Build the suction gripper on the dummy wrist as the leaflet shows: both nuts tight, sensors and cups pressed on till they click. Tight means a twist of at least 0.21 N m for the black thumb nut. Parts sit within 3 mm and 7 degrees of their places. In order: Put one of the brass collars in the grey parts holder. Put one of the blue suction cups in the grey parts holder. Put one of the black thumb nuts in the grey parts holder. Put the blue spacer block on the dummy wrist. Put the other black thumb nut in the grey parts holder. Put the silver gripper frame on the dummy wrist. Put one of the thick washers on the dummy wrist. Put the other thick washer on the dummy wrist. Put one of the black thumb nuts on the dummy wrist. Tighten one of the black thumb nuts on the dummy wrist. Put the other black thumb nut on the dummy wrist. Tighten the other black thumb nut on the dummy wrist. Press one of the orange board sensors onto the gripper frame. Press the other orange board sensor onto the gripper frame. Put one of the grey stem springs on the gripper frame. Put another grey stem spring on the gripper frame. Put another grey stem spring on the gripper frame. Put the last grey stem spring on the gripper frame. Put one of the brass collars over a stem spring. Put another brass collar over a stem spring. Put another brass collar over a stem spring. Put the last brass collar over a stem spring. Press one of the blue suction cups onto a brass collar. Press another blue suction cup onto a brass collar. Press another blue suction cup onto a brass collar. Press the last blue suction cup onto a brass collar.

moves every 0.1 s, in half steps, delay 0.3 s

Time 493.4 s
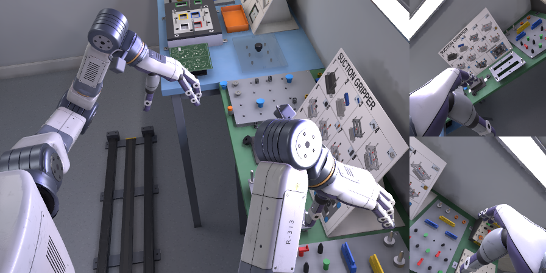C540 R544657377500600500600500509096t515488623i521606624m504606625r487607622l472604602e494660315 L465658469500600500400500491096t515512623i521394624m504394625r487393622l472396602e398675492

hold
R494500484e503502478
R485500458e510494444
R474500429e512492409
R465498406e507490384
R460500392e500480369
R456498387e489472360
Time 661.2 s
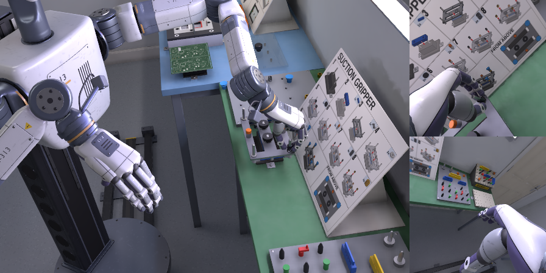C540 R449657401500600500589500454096t515488623i521606624m504606625r487607622l472604602e367648371 L537714487500600500401500512014t515468624i524439625m507439625r490459560l479459554e498643569

Lr500500502l500500502
Lr500500502
Lr500500502
Ll500501501
Lr500501501
L500488500r500501501
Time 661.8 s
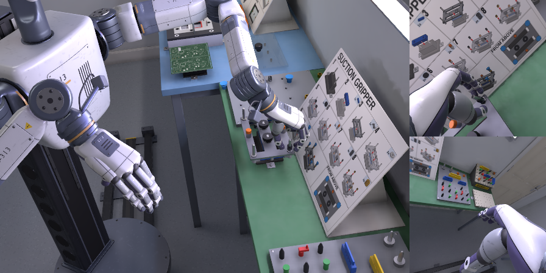C540 R449657401500600500589500454096t515488623i521606624m504606625r487607622l472604602e367648371 L537714487500600500401500512023t515472624i524434625m507434625r490459564l478460558e498643569

L500464500l501501501e497476505
L500434507500502500500
L499412519500508500500
L498420545500514500500
L499450579500518500500
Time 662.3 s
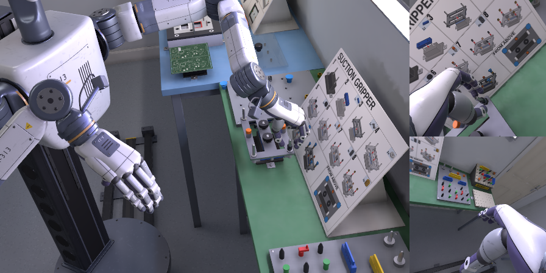C540 R449657401500600500589500454096t515488623i521606624m504606625r487607622l472604602e367648371 L537710487500600500401500512023t515472624i524434625m507434625r490460566l479461560e498641570

L499486604500518500500t500501500m500499500e463500608
L498512610499520502500
L496522609499520502500
L496528609502520501500
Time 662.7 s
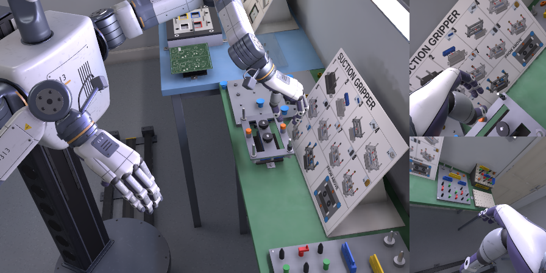C540 R449657401500600500589500454096t515488623i521606624m504606625r487607622l472604602e367648371 L537696498501600500402501522023t515472624i524434625m507434625r490460566l479461560e494636581

L498528610502520501500i500499500
L497528611500520500500
L498526610500520500500
L497526611500522500500
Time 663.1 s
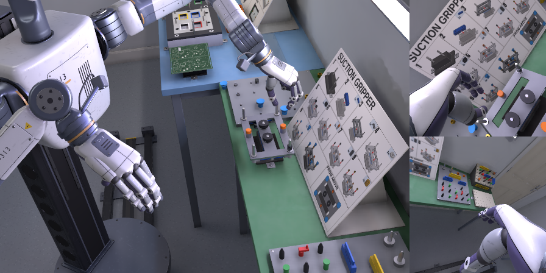C540 R449657401500600500589500454096t515488623i521606624m504606625r487607622l472604602e366648371 L536701520500600500406500535025t515473624i524434625m507433625r490460566l479461560e484640603

L497528611500522500500
L497528611500520500500
L498528610500520500500
L499526608500520500500
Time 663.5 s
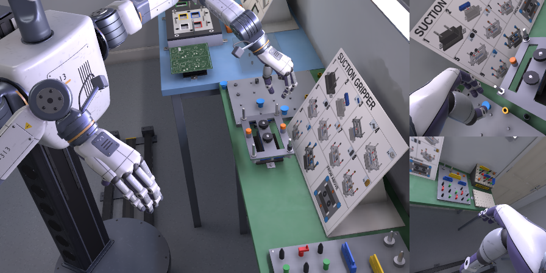C540 R449657401500600500589500454096t515488623i521606624m504606625r487607622l472604602e366648371 L536706542500600500412500548025t515473624i524433625m507433625r490460566l479461560e470647620

L498526610502520501500
L498526610502520501500e447518524
L499526608500520500500e453520519
L498526603500520500500e464518514
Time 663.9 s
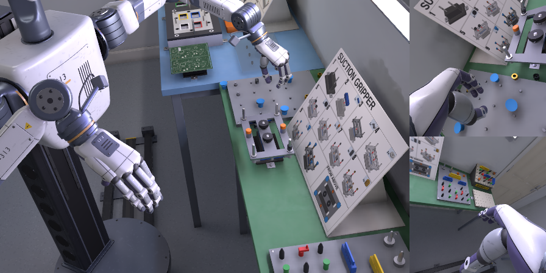C540 R449657401500600500589500454096t515488623i521606624m504606625r487607622l472604602e366648371 L535712564500600500420500560025t515473624i524433625m507433625r490460566l479461560e455651630

L499524587500518500500
L498528564502514501500
L500522536500508500500
L499514516500504500500
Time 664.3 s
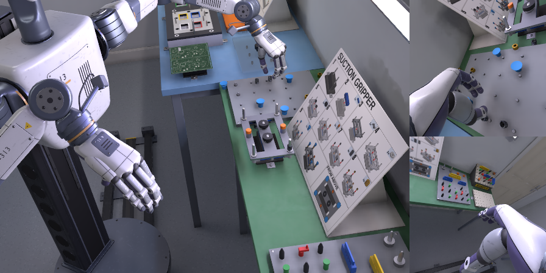C540 R449657401500600500589500454096t515488623i521606624m504606625r487607622l472604602e367648371 L535717585500600500428500570025t515473624i524433625m507433625r490460566l479461560e446655635

L499504504
hold
hold
L503514499
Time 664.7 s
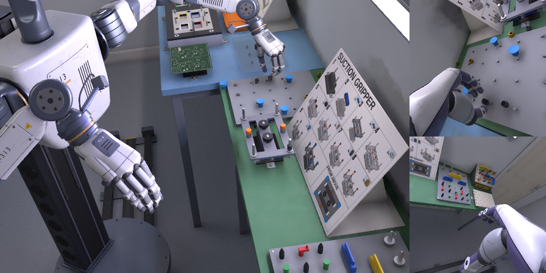C540 R449657401500600500589500454096t515488623i521606624m504606625r487607622l472604602e367648371 L535720592500600499432500574025t515473624i524433625m507433625r490460566l479461560e444655635

L504528501502500501500
L504534501
L503526499
L500516500
hold
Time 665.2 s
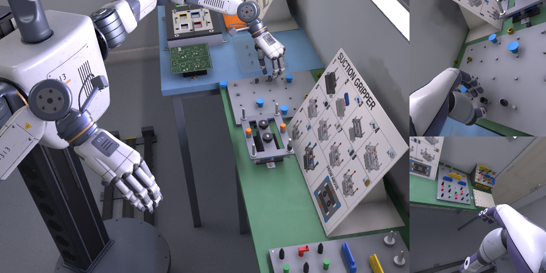C540 R449657401500600500589500454096t515488623i521606624m504606625r487607622l472604602e367648371 L535724592500600500432500573025t515473624i524433625m507433625r490460566l479461560e445655635

hold
Lt500496500i500505500m500505500
Li500510500m500509500
Lt500496500i500507500m500504500
Lt500496500i500505500m500504500
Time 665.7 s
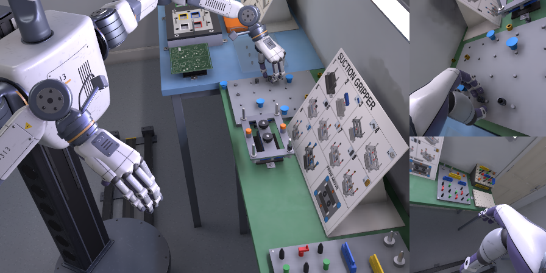C540 R449657401500600500589500454096t515488623i521606624m504606625r487607622l472604602e367648371 L536726592500600500432499573025t515473624i524433625m507433625r490460566l479461560e447655634

Lm500502500
Lt500496500
Lt499500500m499500500
Lt500495498i499503499m500502499r500500499l500499499
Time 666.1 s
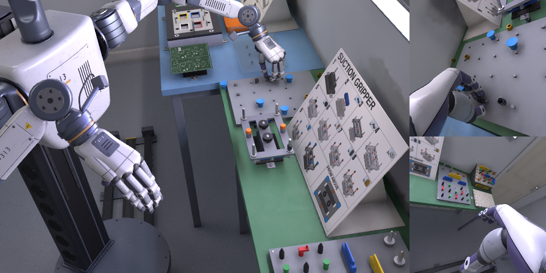C540 R449657401500600500589500454096t515488623i521606624m504606625r487607622l472604602e367648371 L536726592500600500432499573013t515469624i524441625m507440625r490460566l479461560e447655634

Lt500498500i500501500m500501500r500500501
Lt500497500i500501500r499500500
Lt501493498i499503499m500503499r500500498l500500498
Lt501490497i499505498m500504498r500500497
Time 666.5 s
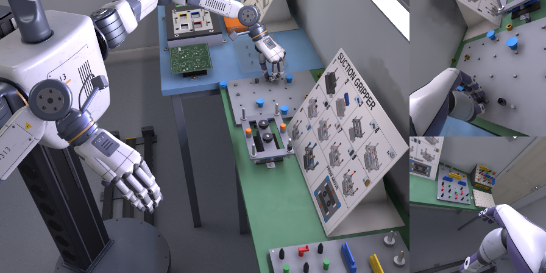C540 R449657401500600500589500454096t515488623i521606624m504606625r487607622l472604602e367648371 L536726592500600500432499573009t515466624i524443625m506442625r490460566l479461560e447655634

Lt501492497r500500497l501500497
Lt500493498m499504498r500500497
Lr500500497l501499498
L500496500r500500497l500500498
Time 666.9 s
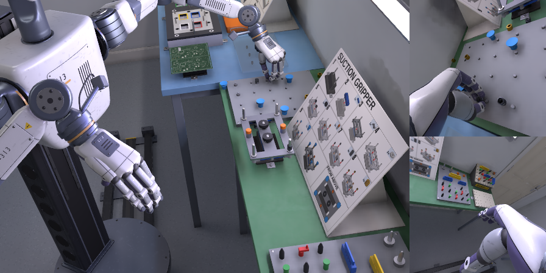C540 R449657401500600500589500454096t515488623i521606624m504606625r487607622l472604602e367648371 L536726592500600500432499573005t515463624i523443625m507443625r490460564l479460558e447655634

L500492500t501492498m500504499r500500497l500500498
L500484500
L500478500t501493498r500499497l500499498
L500482500t501494498i499504499m500503499l500499498
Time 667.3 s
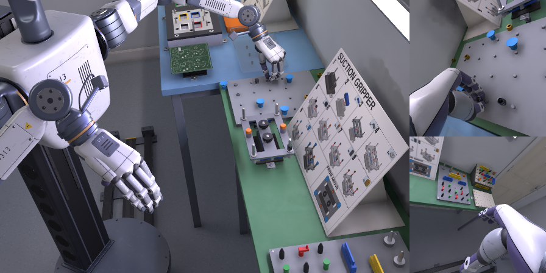C540 R449657401500600500589500454096t515488623i521606624m504606625r487607622l472604602e367648371 L536726592500600500432499573005t515463624i524444625m506443624r490460561l479460555e447655634

Lt501495499i499503500
Lt501496499i499503499m500502499r499498499l500499499
Lt500497499i500502499r499498500l500500501
Lt500498499i500501499m500501499r500499502
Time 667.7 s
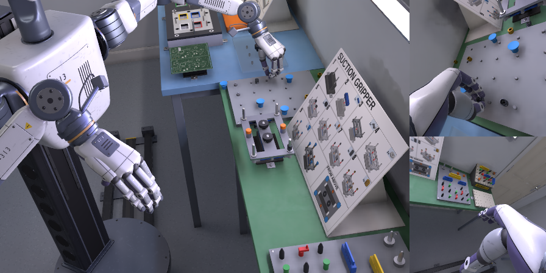C540 R449657401500600500589500454096t515488623i521606624m504606625r487607622l472604602e367648371 L536723592500600500432500573005t515463624i524444625m506443625r490459557l479459552e446655635

L498494489500498500500t500499500m501500500r500501503l501501503
L494484469500494500500t500498500r500501503
L488476443500492500500t501495499i499502500m500502500
L482474420500488500500m499502499
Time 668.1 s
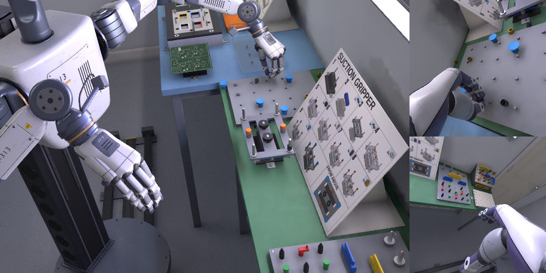C540 R449657401500600500589500454096t515488623i521606624m504606625r487607622l472604602e367648371 L536723592500600500432500573006t515464624i524444625m506443625r490458557l478459552e446655635

L479476403500486500500r500500499
L479476396500484500500t500497499i500502499m500502499r500500499
L478474393500484500500t500498500m500501500r500500501
L477474392500484500500t500499500l500500501
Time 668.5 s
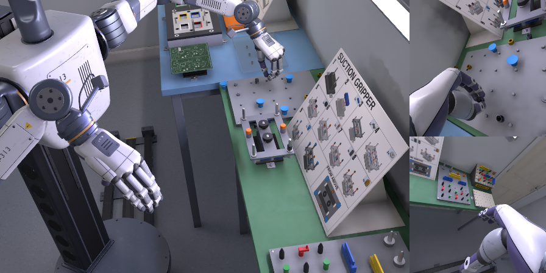C540 R449657401500600500589500454096t515488623i521606624m504606625r487607622l472604602e367648371 L533719582500600500428499570006t515464624i523443626m506443625r490459560l479460555e446654635

L478474393500484500500i500501500r500501502l500501502
L477474392498482499500r500501502
L477474392498482499500t500499499r500500502l500501502
L477476395499484502500m501500500r500500502
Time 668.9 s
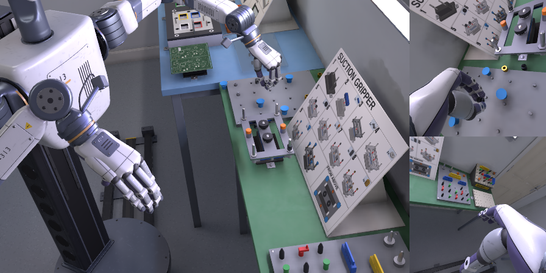C540 R449657401500600500589500454096t515488623i521606624m504606625r487607622l472604602e367648371 L529714561500600501421499562006t515465625i524444625m506443625r490459561l479460555e451652632

L478474393499484502500
L478474393500482500500l501500501e580462429
L477474392500482500500t500498500
L478472393500484500500t500497499m499502499l501500500
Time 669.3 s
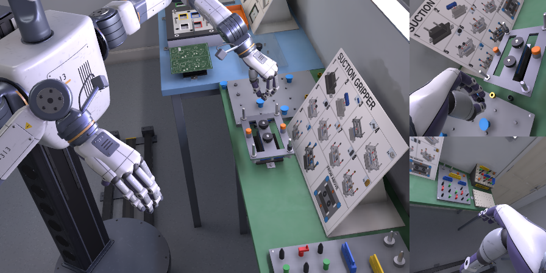C540 R449657401500600500589500454096t515488623i521606624m504606625r487607622l472604602e367648371 L524709540500600500415500552007t515465624i524443625m506443625r490459563l478461557e464649625

L476476394500484500500r500500499l500499499
L478474393500484500500
L478474393500484500500e561464386
L478474393500484500500t500496499i499503499r500500499l500500499e552464385
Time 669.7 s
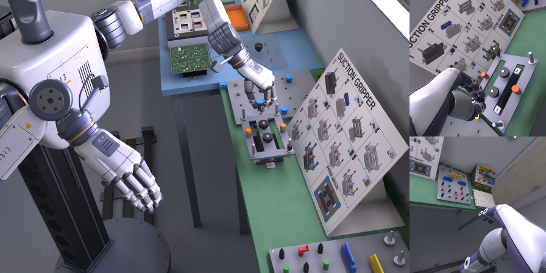C540 R449657401500600500589500454096t515488623i521606624m504606625r487607622l472604602e367648371 L520703519500600500409500542007t515465624i524443625m507443625r490459564l479461558e479642610

L478484400500484500500t500495499m500502499r500499498l500500498e542474386
L479502413500486500500e532488396
L486518439500490500500r500499498l500499498
L494530469t501496499
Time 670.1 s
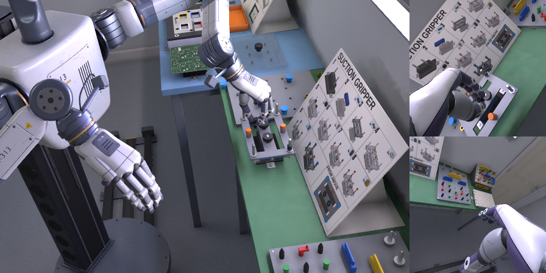C540 R449657401500600500589500454096t515488623i521606624m504606625r487607622l472604602e367648371 L515698498500600500405500532006t515464624i524443625m506443625r490459563l479460557e491636588

L498528492t501497499i500502499
L500516500l501500500
Lt500498500i500501500m500501500r500501501l501501501
Li499502500
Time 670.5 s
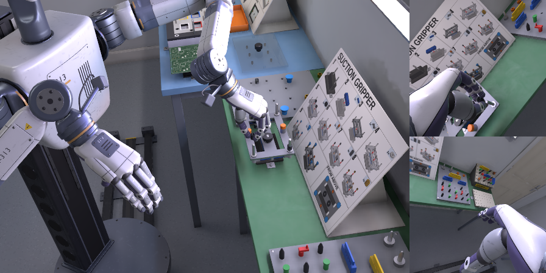C540 R449657401500600500589500454096t515488623i521606624m504606625r487607622l472604602e367648371 L512701484500600501403499525005t515464624i524444625m506443625r490458560l478459555e496635572

Lt500496499
Lt500497499i500502499
L501502503t500498499i500501499r500500501l500500501
L501506503t500499500
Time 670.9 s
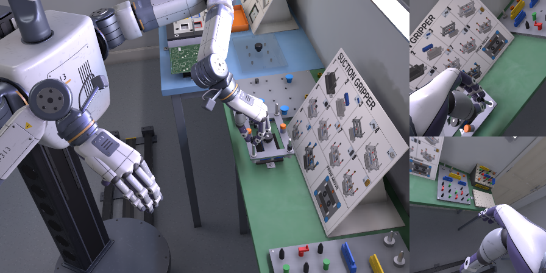C540 R449657401500600500589500454096t515488623i521606624m504606625r487607622l472604602e367648371 L512703484500600500403500525006t515465624i524443626m506443625r490459561l479460555e497636572

L501512503r500500502l500500501
L502518501m500501500l500500501
L500530500l500500501
L500540500r500500501l500500501
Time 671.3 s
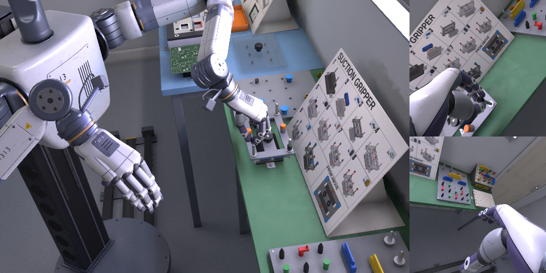C540 R449657401500600500589500454096t515488623i521606624m504606625r487607622l472604602e367648371 L512703484500600500403500525006t515465624i524444625m506443625r490459562l479460556e497637572

L500544500t500499499m500500499
L500538500i500501500
L499522502t500499500i500501500m501500500e501506491
Lt500501501i500499500m500499501r500500499
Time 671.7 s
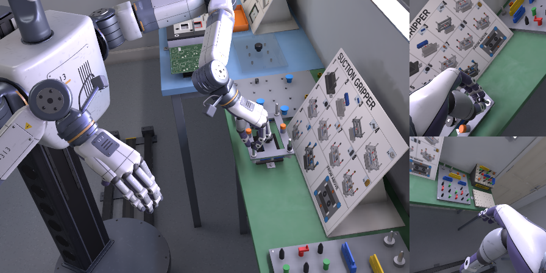C540 R449657401500600500589500454096t515488623i521606624m504606625r487607622l472604602e367648371 L512709485500600500403499525006t515465625i524443625m506443626r490459563l478460557e497640572

L500500500t500503501i500497500m500497501
Lt500505500i500494500m499495500
Lt500507500i500491500m500492500r500500501l500500501
Li500493500r500500502
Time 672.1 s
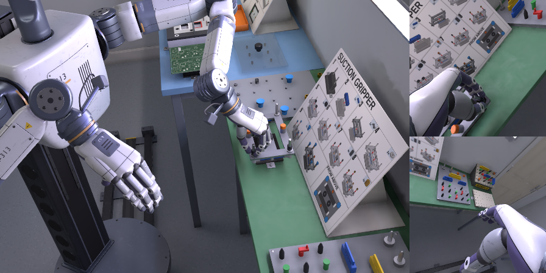C540 R449657401500600500589500454096t515488623i521606624m504606625r487607622l472604602e366648371 L512714485500600500403500525008t515465625i524443625m506442626r490459564l478460557e498642571

hold
Li500499500r500500502l501500501
hold
Lt500500499
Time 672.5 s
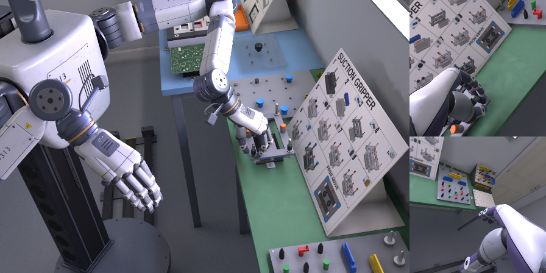C540 R449657401500600500589500454096t515488623i521606624m504606625r487607622l472604602e366648371 L512714485500600500403499525022t515472625i524435625m506435626r490459564l478460558e498642571

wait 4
L500474500
L501446503
L503418514500504500500
L501414530500510500500e481460552
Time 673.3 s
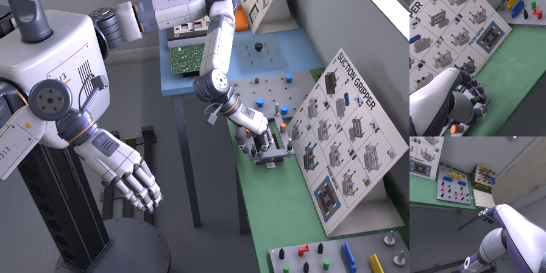C540 R449657401500600500589500454096t515488623i521606624m504606625r487607622l472604602e366648371 L512714485500600500403500525024t515473624i524434625m506434626r490459566l479460559e498642571

L506434562500516500500e470472586
L510468592500518500500e459496613
L512502610500520500500e448520629
L511518612500520500500e439530625
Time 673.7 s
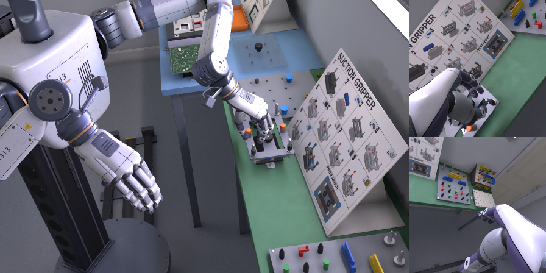C540 R449657401500600500589500454096t515488623i521606624m504606625r487607622l472604602e366648371 L513700487500600500404500528024t515473624i524434625m506434626r490459566l479460559e496636576

L509526610500520500500
L509526608500520500500t500501500i500499500m500499499
L510528609499520502500
L512528610501520503500
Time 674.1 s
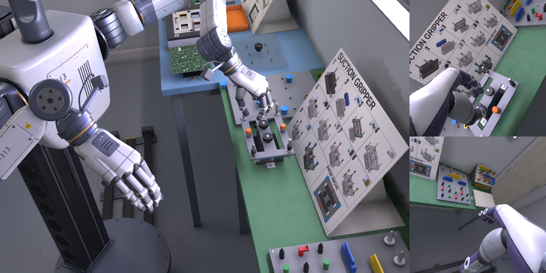C540 R449657401500600500589500454096t515488623i521606624m504606625r487607622l472604602e367648371 L515698507500600500409500540024t515473624i524434625m506434626r490459566l479460559e486638600

L512528610502520501500
L511528612500522500500
L509528610500522500500
L510526609500520500500
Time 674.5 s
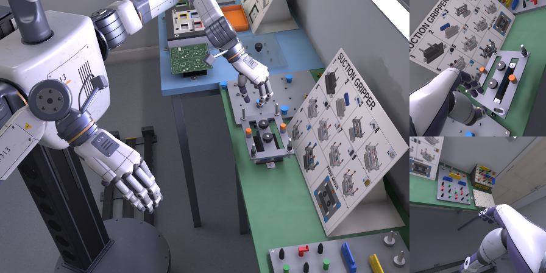C540 R449657401500600500589500454096t515488623i521606624m504606625r487607622l472604602e367648371 L517703529500600500415500553026t515474624i524433625m506433625r490459566l479460559e469646621

L512526610500520500500
L512526610500520500500e430524528
L512526610501522498500e439524522
L512526607501522498500e455522513
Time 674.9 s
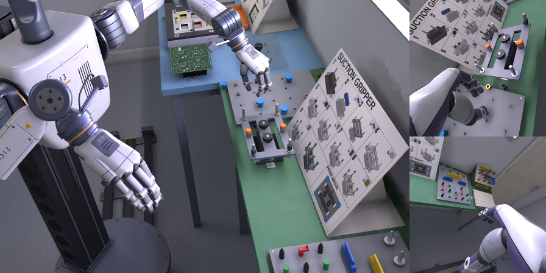C540 R449657401500600500589500454096t515488623i521606624m504606625r487607622l472604602e367648371 L519709551500600500423500564026t515474624i524433625m506433625r490459566l479460559e451653632

L510528606502520501500
L511526597500518500500
L507526575500516500500
L506526552501512498500
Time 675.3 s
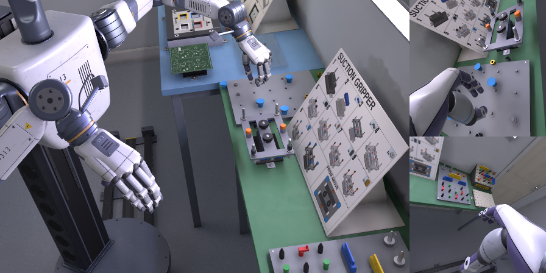C540 R449657401500600500589500454096t515488623i521606624m504606625r487607622l472604602e367648371 L522714573500600500433500574026t515474624i524433625m506433625r490459566l479460559e439657637

L502518526
hold
hold
hold
